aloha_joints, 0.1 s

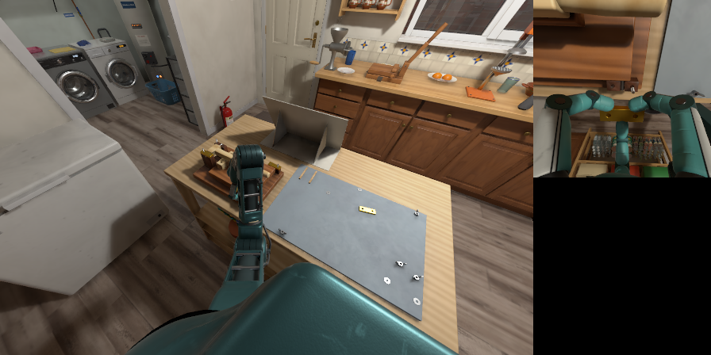R joints 55 36 112 20 -110 165, 373 -360 110, 2 0 -100, -89 46 -2, 27, tips 0 -22 135, 16 9 136, -22 13 136. Torso joints 614. Base. Head -56 48. Camera 73 -65 647, 37 -55 -74, -83 -56 0
[0.966, 0.634, 1.960, 0.342, -1.919, 2.882, 0.19, 0.000, -0.022, 0.135, 0.016, 0.009, 0.136, -0.022, 0.013, 0.136, 0.614, 0.000, 0.000, 0.000, -0.979, 0.839]

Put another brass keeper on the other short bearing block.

[0.966, 0.619, 1.961, 0.336, -1.933, 2.890, 0.09, 0.000, -0.021, 0.135, 0.014, 0.008, 0.134, -0.018, 0.010, 0.134, 0.614, 0.000, 0.000, 0.000, -0.978, 0.839]
